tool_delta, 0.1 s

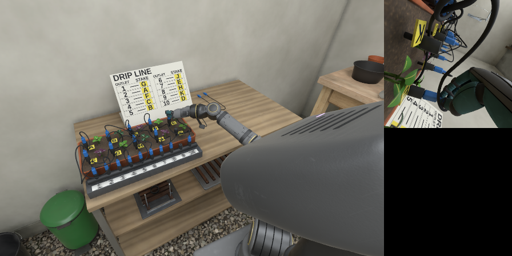R -106 548 794, -65 35 67, -76 -28 -59, 0, tips 12 35 103, 18 46 105, 5 44 104. Base. Camera 1544, 0 63 78, 100 0 0

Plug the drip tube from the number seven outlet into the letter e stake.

R509497504500501500500t505528484i498479489m499493496
